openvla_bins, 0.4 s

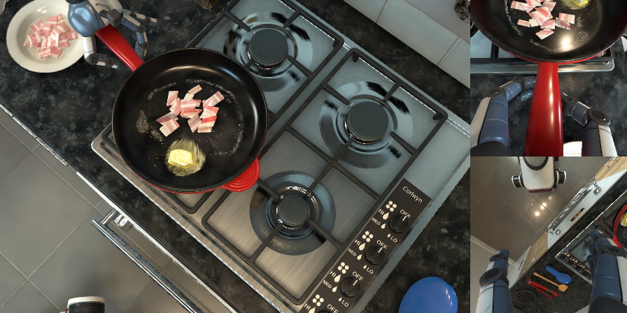R -88 284 602, 0 30 95, -8 -95 30, 126, tips 0 -75 145, 23 74 147, 0 74 147, -23 74 147. L -217 -192 1027, 35 63 69, -72 65 -23, 34, tips 0 17 139, 23 -26 145, 0 -34 146, -23 -99 133. Camera 978, 0 -30 -95

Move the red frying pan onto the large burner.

128 128 128 128 128 128 255 128 128 128 128 128 128 128 128 128 128 128 128 127 119 88 144 115 132 120 128 131 129 128 126 128 128 129 128 128 126 126
